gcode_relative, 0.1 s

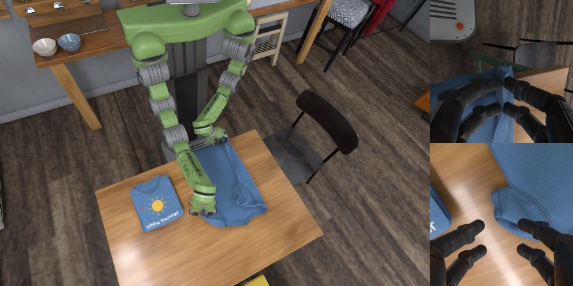R 607 -200 91, 0 0 -100, 42 91 0, 40, tips 18 -28 147, 18 28 147, -18 28 147, -18 -28 147. L 282 68 31, 0 52 -86, 1 86 52, 0, tips 18 9 145, 18 -7 143, -18 -7 143, -18 9 145. Base. Camera 863 -344 1205, -43 27 -86, 44 90 6

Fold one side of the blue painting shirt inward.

T1 G91 G1 X0.0 Y0.0 Z0.0 A0.0 B0.0 C0.0 S39.4
T2 G91 G1 X0.6 Y0.0 Z-1.6
